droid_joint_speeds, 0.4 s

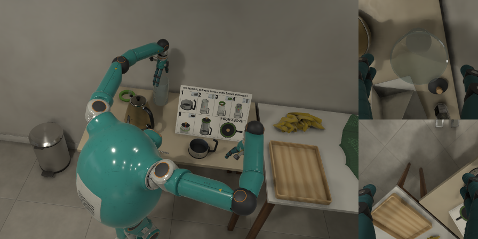R joints 121 103 -94 114 -65 97 126, 341 -381 336, 0 0 -100, 0 100 0, 126, tips 0 -75 146, 12 74 147, -12 74 147. L joints 93 58 -83 45 -78 89 25, 594 408 206, 0 0 -100, 95 32 0, 126, tips 0 75 145, 12 -74 147, -12 -74 147. Torso joints 486. Base. Camera -496 -711 1469, 52 45 -72, 71 -70 7

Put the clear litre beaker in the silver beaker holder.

[0.00, 0.00, 0.00, 0.00, 0.00, 0.00, 0.00, 0.00, 0.000, 0.000, 0.000, 0.000, 0.000, 0.000, 0.000, 0.000, 0.000, -0.12, -0.06, -0.01, -0.04, 0.00, -0.11, -0.01, 0.00, 0.000, 0.000, 0.000, 0.000, 0.000, 0.000, 0.000, 0.000, 0.000, 0.000, 0.000, 0.000, 0.000]
